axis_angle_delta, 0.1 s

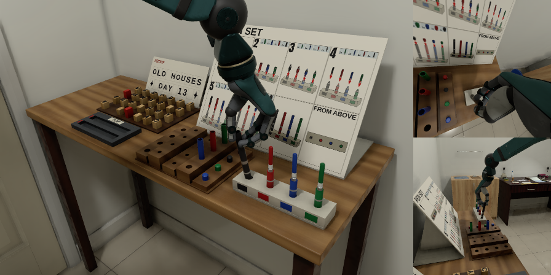R 639 -193 925, -33 23 -91, 80 -44 -40, 6, tips 13 36 122, 25 58 125, 5 55 124. Camera 322 -692 1257, 39 78 -48, 88 -48 -7

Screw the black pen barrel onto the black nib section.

position: -0.2 0.0 -0.4; rotation: 0.44 0.82 -0.36 0.9; gripper: 0.0; thumb: 0.4 1.1 -0.3; index: -0.3 -0.8 -0.3; middle: 0.0 -0.4 -0.1
